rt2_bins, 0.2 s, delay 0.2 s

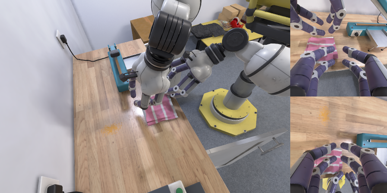R 948 -193 957, 14 -31 -94, -31 -92 26, 14, tips 29 -20 234, 29 20 235, -29 20 234, -29 -20 235. L 803 -186 914, 64 -43 -64, -49 -87 10, 28, tips 29 27 234, 29 -27 235, -29 -27 234, -29 27 235. Camera 1152 144 1469, -34 -51 -79, -76 64 -8

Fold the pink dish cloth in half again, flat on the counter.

0 128 128 128 128 128 128 237 128 128 128 128 128 128 128 128 128 128 128 128 126 142 131 133 125 132 219 128 128 128 128 128 128 128 127 128 128 128 128
